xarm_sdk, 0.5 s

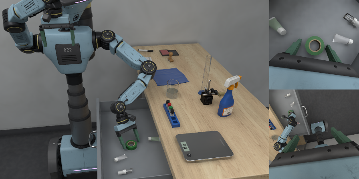R 422 11 572, 0 0 -100, 0 -100 0, 110. L 515 319 19, 50 28 -82, 48 -87 0, 84. Camera 1503 195 951, -85 12 -51, 14 99 0
right.set_servo_cartesian([421.7, 11.3, 572.0, -180.0, 0.0, 0.0])
right.set_gripper_position(850)
left.set_servo_cartesian([514.6, 318.9, 19.5, -179.9, -34.9, 28.9])
left.set_gripper_position(649)

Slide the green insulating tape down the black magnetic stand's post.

right.set_servo_cartesian([421.8, 11.2, 572.2, -180.0, 0.0, 0.0])
left.set_servo_cartesian([514.6, 318.9, 19.3, -179.9, -34.9, 28.9])
left.set_gripper_position(392)
